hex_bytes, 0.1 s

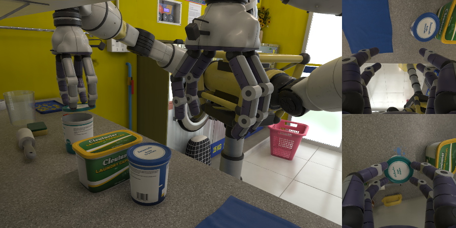R -313 196 765, 8 99 -6, 57 -10 -81, 72, tips 30 -47 234, 29 50 234, -29 50 234, -29 -51 235. L 107 155 502, 0 100 0, -72 0 69, 129, tips 30 78 235, 29 -77 235, -29 -78 235, -29 77 235. Camera 382, 1 29 96, 100 -4 0

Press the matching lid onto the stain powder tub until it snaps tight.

7F380580A800800800B7C8008008008008008008008008008008008008018008008008008005B0800800800800800800800800800800800800
